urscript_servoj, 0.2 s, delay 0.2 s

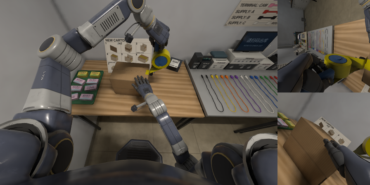R joints 3 0 -37 113 -15 -52 15, 460 14 906, 41 16 -90, 84 33 44, 31, tips 56 104 74, 27 145 96, 4 155 101, -18 146 96, -39 122 85. L joints 11 99 -71 62 100 -69 -79, 599 -70 1162, 63 -12 -76, 42 89 20, 14, tips 24 -29 124, 24 -63 126, 3 -53 124, -11 -44 116, -20 -40 101. Torso joints 587. Base. Head 3 56. Camera 104 4 1436, 56 3 -83, 6 -100 0
servoj([0.0535, -0.0035, -0.6527, 1.9777, -0.2574, -0.9003, 0.2572]) # right
rq_move(174) # right
set_thumb([0.056, 0.104, 0.074]) # right
set_index([0.027, 0.145, 0.096]) # right
set_middle([0.004, 0.155, 0.101]) # right
set_ring([-0.018, 0.146, 0.096]) # right
set_little([-0.039, 0.122, 0.085]) # right
servoj([0.1902, 1.7219, -1.2373, 1.0878, 1.7457, -1.2064, -1.3844]) # left
rq_move(218) # left
set_thumb([0.024, -0.029, 0.124]) # left
set_index([0.024, -0.063, 0.126]) # left
set_middle([0.003, -0.053, 0.124]) # left
set_ring([-0.011, -0.044, 0.116]) # left
set_little([-0.020, -0.040, 0.101]) # left
set_torso([0.587])
set_base([0.000, 0.000, 0.0000])
set_head([0.0605, 0.9784])

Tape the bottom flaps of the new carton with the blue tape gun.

servoj([0.0525, 0.0151, -0.6542, 1.9671, -0.2368, -0.9413, 0.2571]) # right
rq_move(186) # right
set_index([0.027, 0.140, 0.101]) # right
set_middle([0.004, 0.151, 0.104]) # right
set_ring([-0.017, 0.141, 0.101]) # right
set_little([-0.039, 0.122, 0.086]) # right
servoj([0.3340, 1.6719, -1.1760, 1.1720, 1.7964, -1.1869, -1.4263]) # left
rq_move(254) # left
set_thumb([0.015, -0.064, 0.108]) # left
set_index([0.022, -0.045, 0.120]) # left
set_middle([0.005, -0.041, 0.117]) # left
set_ring([-0.010, -0.034, 0.108]) # left
set_little([-0.020, -0.040, 0.100]) # left
set_torso([0.585])
set_base([0.000, 0.000, -0.0001])
